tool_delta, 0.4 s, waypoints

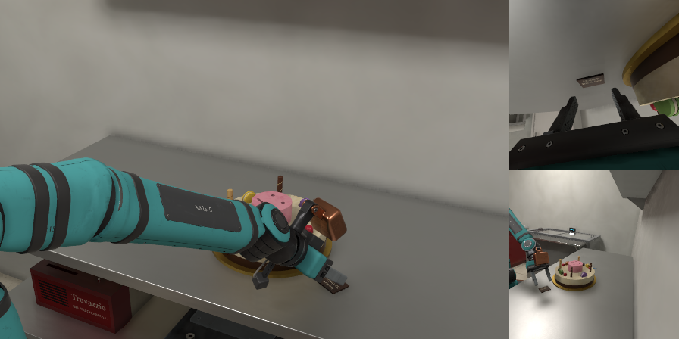R 154 646 905, 62 65 43, -57 0 82, 62. Camera 1489, 0 43 91, 100 -1 0

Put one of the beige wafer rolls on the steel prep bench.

R455511453500526500500
